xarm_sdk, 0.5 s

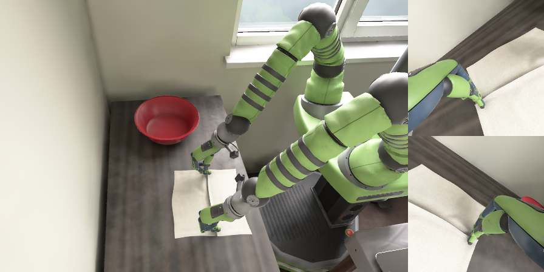R 623 68 826, -8 1 -100, 100 -6 -8, 0, tips 16 25 146, 17 38 143, 6 35 77. L 636 291 826, -8 1 -100, -99 7 8, 0, tips 16 -26 147, 16 -40 143, 7 -36 73. Camera 802 678 1703, -18 -66 -73, -98 18 7
right.set_servo_cartesian([622.5, 67.9, 825.9, -175.6, 0.0, 86.4])
right.set_gripper_position(0)
right.move_thumb(15.7, 25.5, 146.5)
right.move_index(17.2, 37.8, 142.6)
right.move_middle(6.4, 34.6, 77.4)
left.set_servo_cartesian([636.1, 290.9, 826.0, 175.3, 0.1, -93.8])
left.set_gripper_position(0)
left.move_thumb(16.4, -25.7, 146.5)
left.move_index(15.5, -39.9, 142.8)
left.move_middle(6.8, -36.4, 72.8)

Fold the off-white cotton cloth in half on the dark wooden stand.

right.set_servo_cartesian([607.3, 68.5, 872.9, -175.0, -0.1, 86.3])
right.move_thumb(15.5, 44.6, 145.5)
right.move_index(18.4, 23.2, 134.5)
right.move_middle(7.2, 34.6, 74.4)
left.set_servo_cartesian([620.8, 292.7, 872.4, 175.4, 0.1, -93.8])
left.move_thumb(16.0, -45.8, 145.6)
left.move_index(18.4, -25.7, 134.9)
left.move_middle(6.7, -36.4, 68.9)
